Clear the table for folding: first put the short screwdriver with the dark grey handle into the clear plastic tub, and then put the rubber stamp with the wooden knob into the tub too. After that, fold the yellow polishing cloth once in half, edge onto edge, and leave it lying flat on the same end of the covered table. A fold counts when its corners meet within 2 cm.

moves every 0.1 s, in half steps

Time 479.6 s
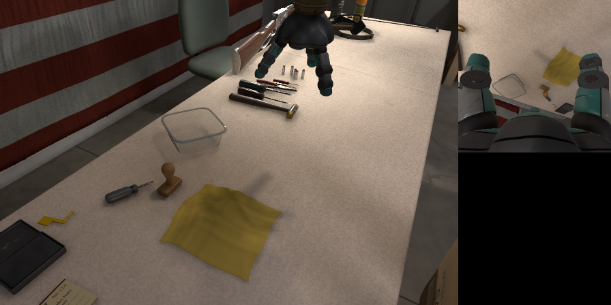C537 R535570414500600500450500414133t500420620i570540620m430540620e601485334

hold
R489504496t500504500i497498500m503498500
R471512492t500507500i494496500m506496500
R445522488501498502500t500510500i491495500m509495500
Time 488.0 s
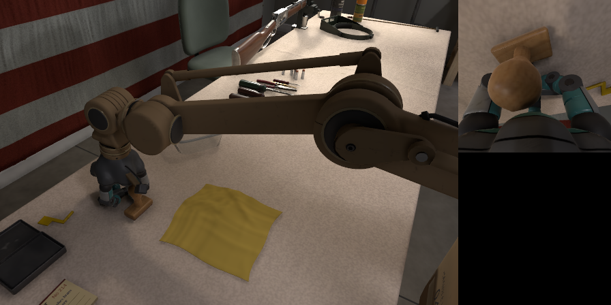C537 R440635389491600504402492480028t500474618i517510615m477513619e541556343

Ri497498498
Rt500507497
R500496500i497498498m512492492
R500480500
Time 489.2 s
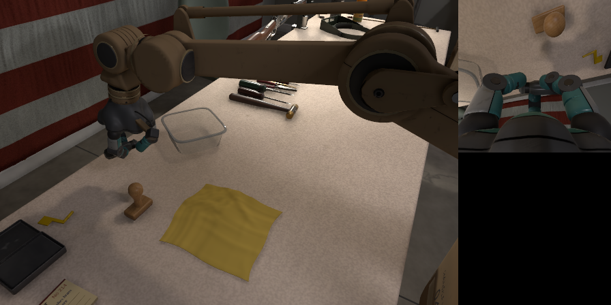C537 R447608401490599505403491477027t500475617i517510616m477513618e547540347

R550496590504492505500m512491492
R549498591504494505500m512491491
R550500593505494503500m512491491
R550500590505492503500m512491491
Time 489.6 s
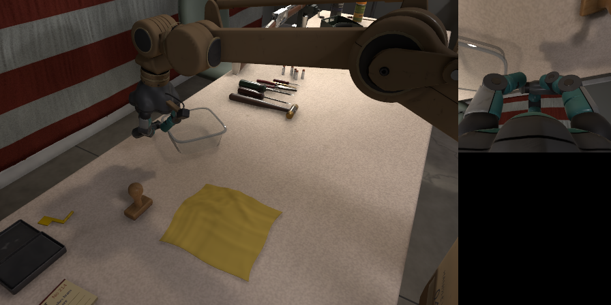C537 R457608421486599508405489472027t500475618i517510616m477513619e553538355

R550500590505492503500m512491491
R550498590505492503500i497499499m512491491
R548502587505494503500m512491491
R541512575504494505500m512491491
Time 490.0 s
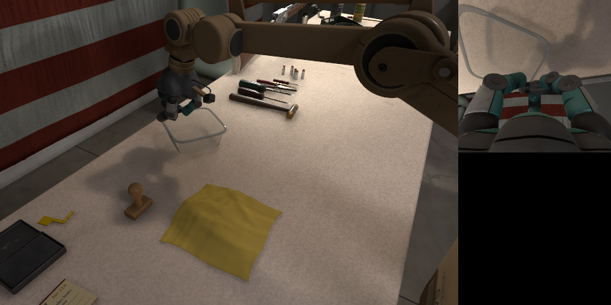C537 R468608440483598510407488466027t500475618i517510616m477513619e558541364

R532526557504494505500i497499498m512490491
R519530534504496502500i497499498m512490491
R508528514t499507496i497499498m512490491
R504516505t499507496i497499498m512490491
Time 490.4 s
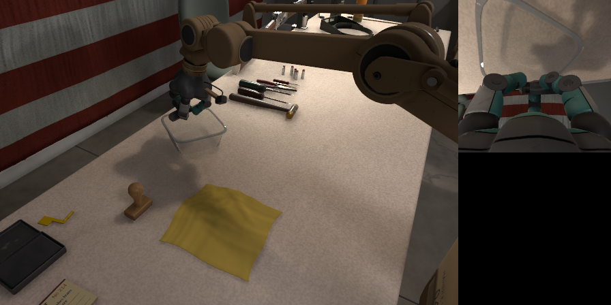C537 R472614449481598511408486463026t500475618i517510616m477513618e560546368

R503504500501500502500t499507496i497499498m512490491
Rt499507496i497499498m512490491
Rt499507496i497499498m512490491
R500500500t499507496i497499498m512490491
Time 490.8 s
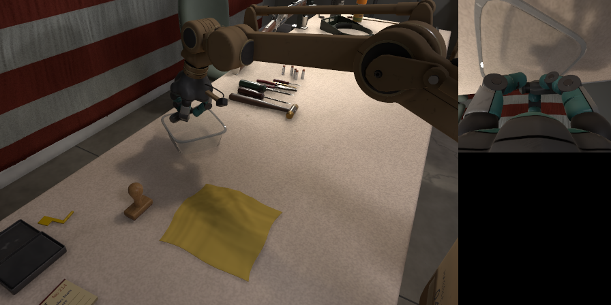C537 R472615449480597512408486463026t500475618i517510616m477513618e560545368

Rt499507496i497499498m512490491
R504502499500506497500t499507496i497499498m512490491
R509510498503520490500i497499499m512490491
R510520497504526489500i497500499m512490491
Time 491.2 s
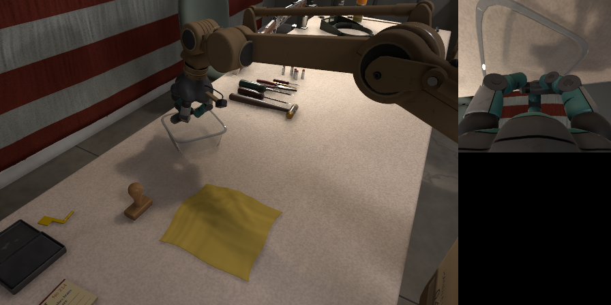C537 R473616449484598514406489468026t500475618i517510616m477513618e560546367

R510526497503522490500t499507496i497500498m512490490
R508534497502514493500t499507496i497500498m512490490
R503548498t499507496i497500498m512490490
R500550500t499507497i497500499m512490491
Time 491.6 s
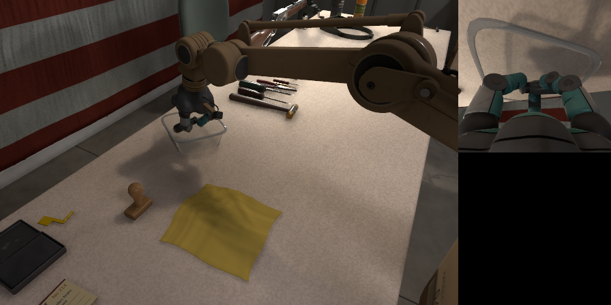C537 R475624448491598517402494479026t500475617i517510616m478513618e558550367

R500542500t499507497i497500499m512490491
R500526500t499507497i497500499m512490491
Rt499507496i497500498m512490490
R502500499t499507496i497500498m512490490
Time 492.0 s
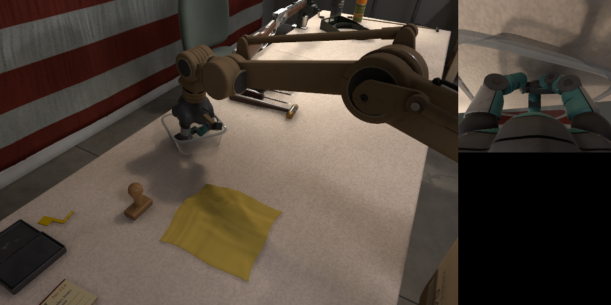C537 R475631448491598517402494479026t500476618i517510617m478513618e557554367

R502498499t499506496i497500498m512490490
Rt499506496i497500498m512490490
R500502500t500503498i494496495m509495495
R500504500i493496495m510494495
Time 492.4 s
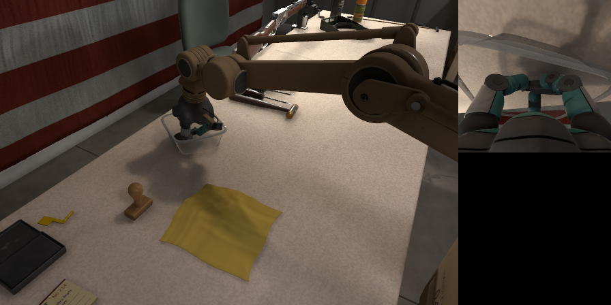C537 R475631448491598517402494479023t500478616i518510617m479512617e557554367

R500508500t500504498i492496494
R500508500m511494493
R500508500i493496495
R502508499
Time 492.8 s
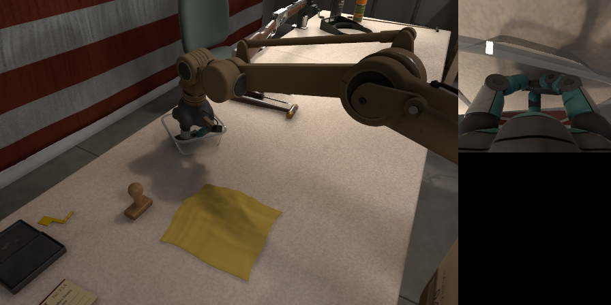C537 R475633448491598517402494479023t500478616i518510617m479512618e557555367

R502508499
R500498500
hold
hold
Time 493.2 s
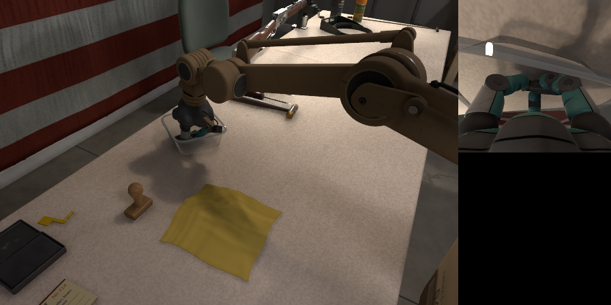C537 R475633448491598517402494479023t500479616i518510617m479512618e557555367

hold
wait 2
Rt500503499i495497497m509495495
Rt500501500i498499499m503498499
Rt500499500i501500500m499500500
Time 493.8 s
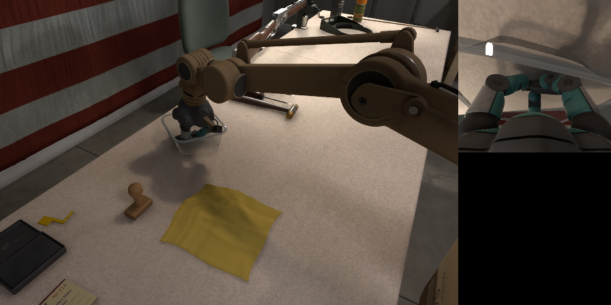C537 R475633448491598517402494479023t500479617i518510617m479512619e557555367

hold
Rt500498500i501501500
Rt500498500i502501500m500500499
Rt500496500i504502500m498501499
